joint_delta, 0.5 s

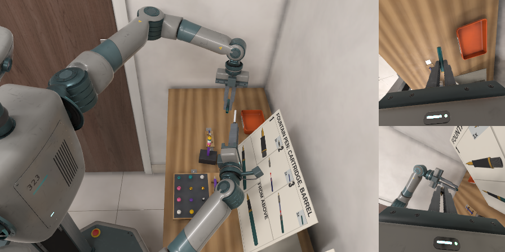R joints 41 -10 -51 78 91 -39 -164, 541 390 226, -3 100 0, 28 1 -96, 9. L joints 97 81 -109 86 -78 77 -86, 505 616 116, 0 -18 -98, 100 2 -1, 11. Torso joints 727. Base. Camera 513 -307 978, -13 66 -74, 98 20 1

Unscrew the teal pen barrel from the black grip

R500500500500502500498491 L397469466446521369449489 B500500500
